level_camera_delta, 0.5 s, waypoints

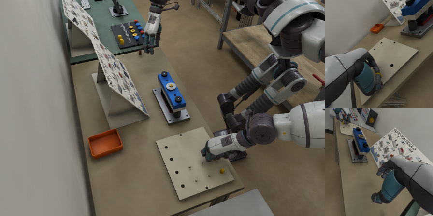R -47 745 1072, -1 100 0, -43 -1 -90, 67, tips 21 14 153, 33 102 155, 9 102 154. L 216 857 463, 0 100 -1, 100 0 9, 0, tips 25 -44 132, 27 -71 135, 9 -55 88. Base. Camera 885, 0 76 65, 100 0 0

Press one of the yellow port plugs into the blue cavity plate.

R500500500500500500501t500500500i500499500m500500500 L500472500t501497500i501504499m500500492 B500500500
